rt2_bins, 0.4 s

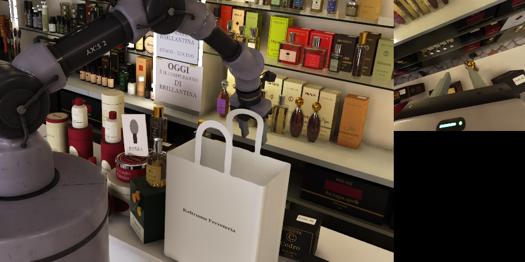R 400 -591 251, 32 -27 -91, -76 -65 -7, 51. Camera -820 -169 780, 91 -19 -38, -18 -98 5

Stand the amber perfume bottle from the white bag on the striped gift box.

0 112 105 90 120 137 109 136
